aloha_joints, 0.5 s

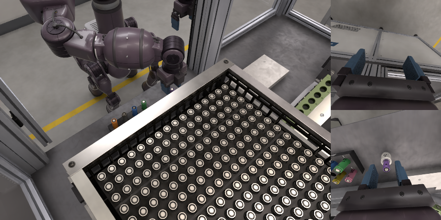R joints 86 47 -61 79 -102 89 -131, 750 -156 82, -1 2 -100, 0 100 2, 44. L joints 71 52 -50 127 74 -103 83, 517 120 108, 0 0 -100, 0 100 0, 94. Torso joints 158. Camera 1160 -542 744, -43 37 -82, 64 77 2
[1.235, 0.911, -0.871, 2.225, 1.287, -1.804, 1.451, 1.00, 1.506, 0.826, -1.066, 1.384, -1.777, 1.553, -2.292, 0.46, 0.158]

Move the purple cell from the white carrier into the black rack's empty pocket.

[1.235, 0.911, -0.870, 2.225, 1.288, -1.804, 1.451, 1.00, 1.484, 0.805, -1.082, 1.352, -1.800, 1.515, -2.308, 0.46, 0.158]
